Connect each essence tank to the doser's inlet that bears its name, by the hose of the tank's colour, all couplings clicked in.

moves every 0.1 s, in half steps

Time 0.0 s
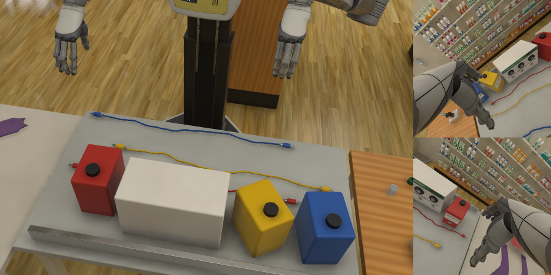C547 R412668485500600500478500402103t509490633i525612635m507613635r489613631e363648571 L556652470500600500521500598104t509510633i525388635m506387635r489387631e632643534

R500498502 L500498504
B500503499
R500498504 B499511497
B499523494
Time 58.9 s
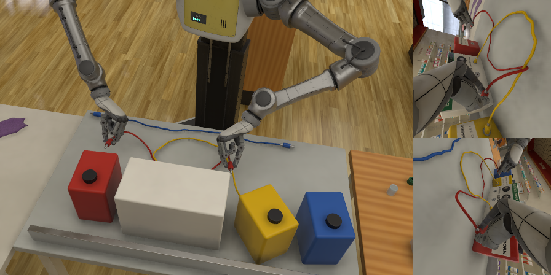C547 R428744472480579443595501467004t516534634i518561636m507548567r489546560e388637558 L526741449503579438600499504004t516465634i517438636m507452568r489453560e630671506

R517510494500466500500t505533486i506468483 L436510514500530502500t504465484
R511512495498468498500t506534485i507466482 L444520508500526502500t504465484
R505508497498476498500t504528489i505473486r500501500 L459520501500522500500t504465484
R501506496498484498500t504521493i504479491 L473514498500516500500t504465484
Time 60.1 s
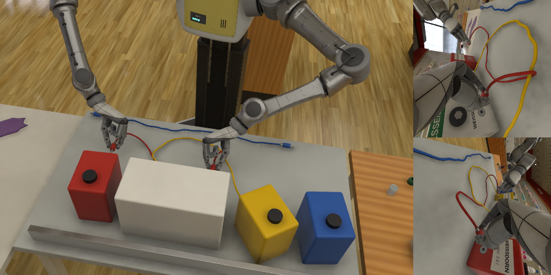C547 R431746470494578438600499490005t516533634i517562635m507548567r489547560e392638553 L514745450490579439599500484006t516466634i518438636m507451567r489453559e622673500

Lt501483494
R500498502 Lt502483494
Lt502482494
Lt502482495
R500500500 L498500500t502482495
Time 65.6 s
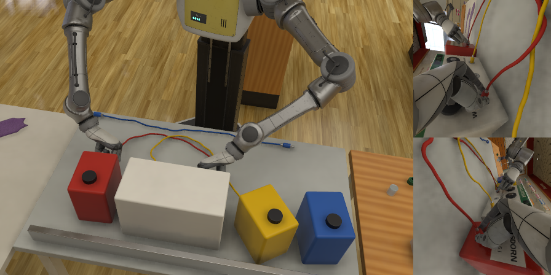C547 R429751447494581442599499488004t516534634i518561635m507548567r489547560e408650538 L511752428490575435599500485004t516466634i518439635m507452567r489453560e610679494

Rt504535484 L500498498t504465484
R500496500t504535484 L500498500t504465484
Rt504534485 Lt504465484
Rt504534485 Lt504465484
Rt504534484i507466481 Lt504465484
Rt504534484 Lt504465484
R498496502t504534484 L498498502t504465484
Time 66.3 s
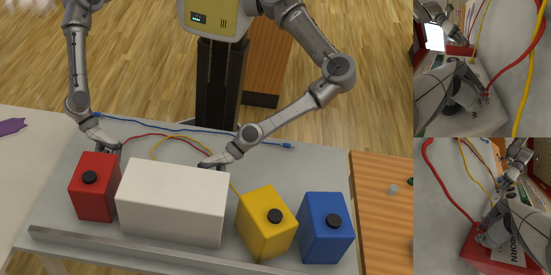C547 R429751447494581442599499488004t516535634i517562635m507548567r489547560e407649538 L511752428490575434599500484004t516466634i518439635m507452567r489453560e611679495

R500498508t504534485 L500498508t504465484
Rt504534485 L500498510t504465484
R500496508t504534485 Lt503468487i506532484
R500496508t504533486i507467483 Lt504465484i507535481
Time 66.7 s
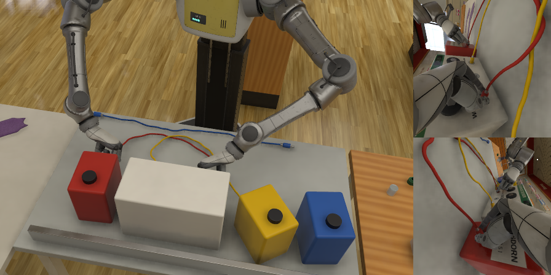C547 R429752447494581442599500488004t516534634i517561635m507548567r489547560e407649538 L511752428490574434599500484005t516466634i517439635m507452567r489453560e612679495

Rt504533486 Lt504465484
R499496504t504534485i507466482 L499496504t504465484
Rt504534485i507466481 Lt504465484
Rt504534485 Lt504465484
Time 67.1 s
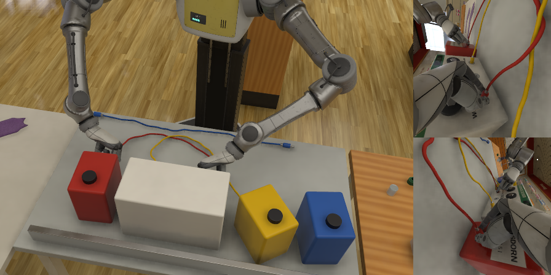C547 R429751447494581442599499489004t516534634i517562635m507548567r489547560e407649538 L511752428490575434599500484004t516466634i517439636m507452567r489453560e612679495

Rt504534485 Lt504465484
R499498504t504534485 L499496504t504465484
Rt504534485 Lt504465484
Rt504534485 Lt504465485
Rt504534485 Lt504465485
Rt504534485 Lt504465484
Rt502520494i503480492 Lt502479493i504521491
R499498506t500502500i500498500 L501498506t500498500i500502500
Rt500499500i500501500 Lt500501500i498500500
